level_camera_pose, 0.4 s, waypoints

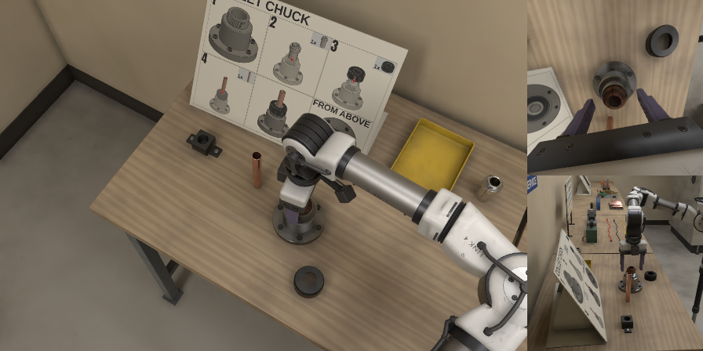R 67 940 433, 0 100 -1, -41 -1 -91, 74. Base. Camera 1040, 0 89 46, 100 1 0
R517735358500600499459499409074 B500500500

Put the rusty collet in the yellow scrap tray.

R517736358500600499459500409034
